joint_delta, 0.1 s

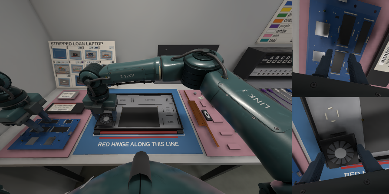R joints 99 -11 -98 77 -78 78 88, 388 164 48, 0 9 -100, -3 -100 -9, 67. L joints 123 87 -120 117 -87 92 -61, 354 403 59, 0 0 -100, 100 -3 0, 33. Torso joints 248. Base. Head -2 41. Camera 113 -3 402, 75 -3 -66, -4 -100 0

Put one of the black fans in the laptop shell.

R498501498501498498501491 B500500500
